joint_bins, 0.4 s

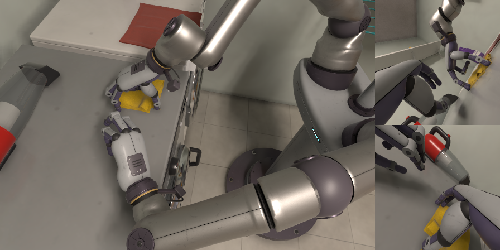R joints -25 57 82 -74 34 83, 682 9 16, 2 0 -100, 100 -6 2, 91, tips 16 -4 136, 27 102 138, 5 106 137, -11 31 88. L joints 14 69 38 84 76 -134, 726 133 69, 57 -70 -44, 4 56 -83, 40, tips 17 -23 137, 25 -80 138, 5 -80 138, -11 -31 88. Camera 607 453 574, -9 -55 -83, -100 8 5

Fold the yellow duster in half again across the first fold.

126 125 125 137 131 119 251 128 124 128 128 133 128 128 132 128 128 128 128 128 128 128 128 128 128 98 128 128 128 128 128 128 128 128 128 128 128 128
